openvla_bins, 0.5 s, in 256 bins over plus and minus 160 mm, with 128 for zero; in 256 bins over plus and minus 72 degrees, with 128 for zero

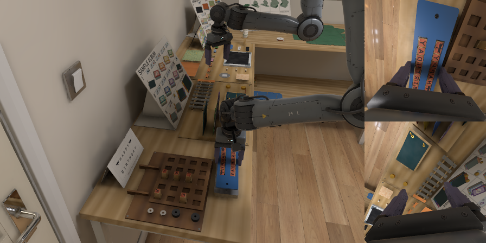R 160 -286 1296, 2 81 58, -83 34 -44, 94. L 161 134 988, 2 81 58, -99 -8 14, 69. Base. Camera 735, -2 -81 -58

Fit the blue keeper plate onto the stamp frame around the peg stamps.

128 128 128 128 128 128 255 128 131 130 128 128 128 160 128 128 128
